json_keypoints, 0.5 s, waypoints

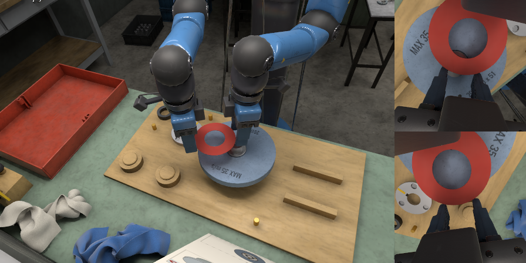R 558 -25 995, -1 3 -100, 85 53 0, 40. L 492 79 990, 5 -9 -100, -85 -53 1, 41. Base. Camera 912 224 1526, -55 -35 -76, -43 90 -10
{"right": {"points": [559.1, -28.6, 1114.6, 532.0, -41.1, 994.5, 583.2, -9.3, 994.8]}, "left": {"points": [486.1, 89.1, 1109.0, 466.1, 62.6, 989.8, 517.2, 94.9, 989.4]}, "base": [0.0, 0.0, 0.000]}

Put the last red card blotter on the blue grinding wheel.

{"right": {"points": [540.7, 20.1, 1093.7, 511.0, 11.2, 973.9, 561.7, 43.3, 974.0]}, "left": {"points": [470.3, 133.7, 1090.3, 448.9, 110.3, 970.8, 499.8, 142.3, 970.5]}, "base": [-0.1, -0.2, 0.000]}
